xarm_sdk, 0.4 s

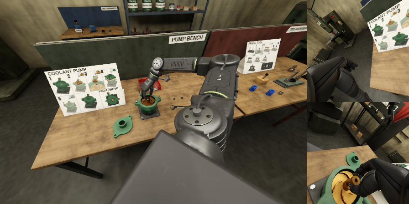R 387 -428 145, 0 0 -100, 34 94 0, 19, tips 14 22 104, 20 54 105, 6 54 105, -9 36 47, -18 35 43. L 559 102 305, 0 0 -100, -100 0 0, 81, tips 13 10 103, 18 -89 104, 3 -90 105, -11 -90 102, -24 -88 86. Base. Head -56 48. Camera 98 -67 599, 38 -56 -74, -83 -56 0
right.set_servo_cartesian([387.4, -427.7, 144.9, 179.9, 0.1, 160.2])
right.set_gripper_position(203)
right.move_thumb(13.7, 22.3, 104.4)
right.move_index(20.4, 54.4, 105.3)
right.move_middle(5.6, 54.0, 104.8)
right.move_ring(-8.9, 35.8, 47.0)
right.move_little(-18.3, 35.0, 42.8)
left.set_servo_cartesian([559.1, 102.3, 305.2, 179.9, 0.1, -90.0])
left.set_gripper_position(850)
left.move_thumb(12.6, 10.3, 103.3)
left.move_index(17.7, -89.1, 104.2)
left.move_middle(3.3, -89.6, 105.2)
left.move_ring(-10.6, -90.1, 102.1)
left.move_little(-23.7, -87.9, 85.7)
base.move(0.0, 0.0, 0.0)
head.move(-55.6, 47.6)

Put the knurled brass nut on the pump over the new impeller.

right.set_servo_cartesian([386.8, -428.5, 135.7, 180.4, -1.6, 160.2])
right.set_gripper_position(48)
right.move_thumb(14.7, 37.3, 100.4)
right.move_index(19.2, 45.8, 102.7)
right.move_middle(5.3, 48.6, 102.8)
right.move_ring(-9.1, 36.0, 46.6)
right.move_little(-17.7, 34.2, 43.4)
left.set_servo_cartesian([559.2, 102.1, 305.0, 179.8, 0.1, -90.0])
head.move(-55.5, 47.5)
